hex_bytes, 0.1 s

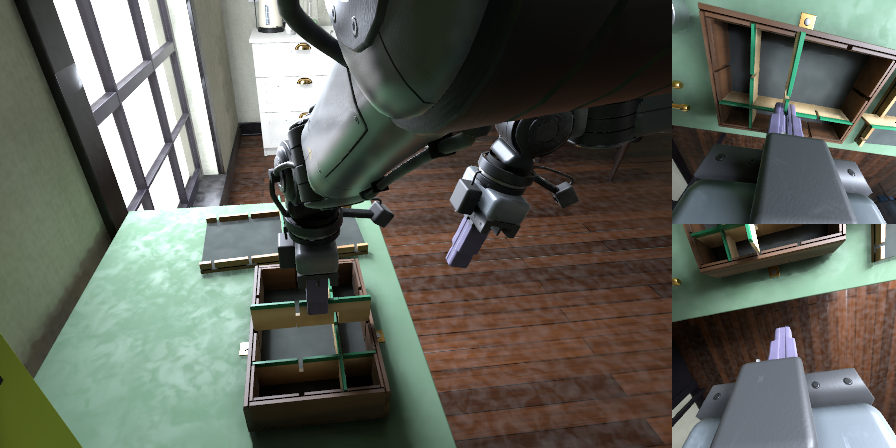R 176 370 447, -25 97 -3, -11 0 99, 0. L -27 412 401, 0 100 0, -11 0 99, 4. Camera 518, 0 57 82, 100 0 0

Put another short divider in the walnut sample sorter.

800800800800800800FFF809809818800800800FF4
